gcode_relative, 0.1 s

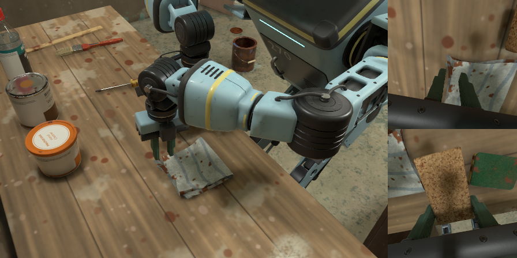R 432 -23 84, 0 0 -100, 1 -100 0, 61. L 576 67 50, 4 0 -100, -99 15 -4, 25. Camera 824 600 672, -39 -62 -68, -85 53 0

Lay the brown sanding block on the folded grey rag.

T1 G91 G1 X0.0 Y0.0 Z0.0 A0.0 B0.0 C0.0 S51.4
T2 G91 G1 X-1.6 Y-1.0 Z-8.6 A-0.5 B-0.7 C0.3 S21.9
